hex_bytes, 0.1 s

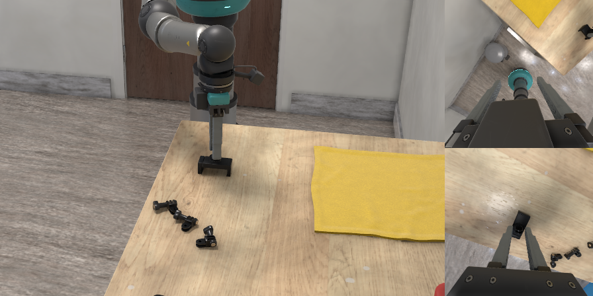R 1 730 1322, 0 100 0, 17 0 -99, 27. L 219 483 1623, 0 100 0, -80 0 -60, 80. Camera 1665, 1 48 88, 100 -2 0

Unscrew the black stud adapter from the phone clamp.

800800800801800807FFF800800800800800800000
